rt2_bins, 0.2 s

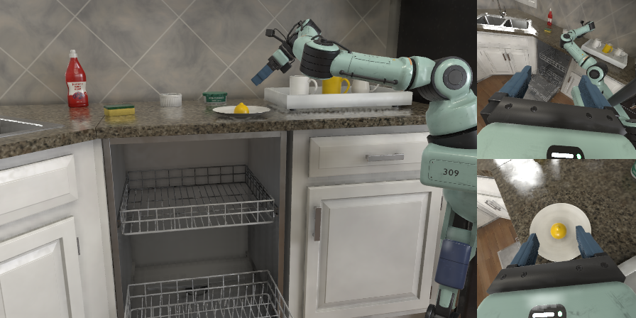R -46 -750 847, 30 -67 -68, -91 -40 0, 73. L 316 56 1069, -20 -94 -29, -98 21 -2, 94. Camera 1201 8 946, -80 -54 -25, -56 83 -1

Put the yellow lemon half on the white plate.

0 125 135 138 128 128 128 56 128 128 128 128 128 128 0
